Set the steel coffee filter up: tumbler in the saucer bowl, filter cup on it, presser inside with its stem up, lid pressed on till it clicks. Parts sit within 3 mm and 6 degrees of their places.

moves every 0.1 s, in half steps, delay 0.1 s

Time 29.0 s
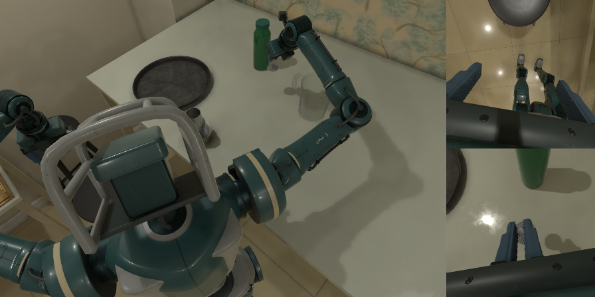C554 R529664467475582551589499545011e573645375 L367661365500600500591500542110e335623299

R400512465500476500500
R405510463500478500500e488488513
R404510461500478500500e488486513
R405508459499480502500
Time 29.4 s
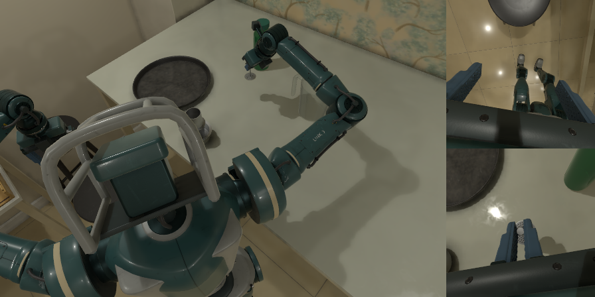C554 R507666459466583545580499560011e570644378 L367661365500600500591500542110e335623299

R404514454499480502500
R407518453500480500500
R411532453500482500500
R418548458500484500500
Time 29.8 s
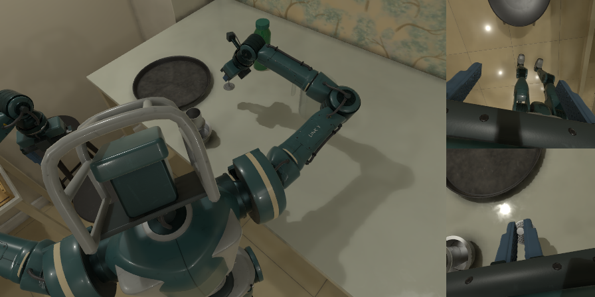C554 R487669450460582540570500572011e566642382 L367661365500600500591500542110e335623299

R438568466500486500500e485502515
R460578477499488502500
R479568487499490502500
R492550494500494500500
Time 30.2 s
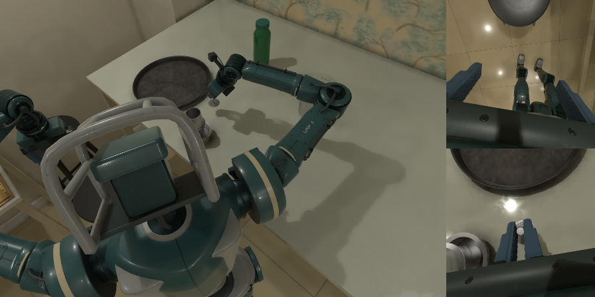C554 R472683442456582535562500579011e563642386 L366661365500600500591500542110e335623299

R498534499
R500526500
R502516501
R502510501
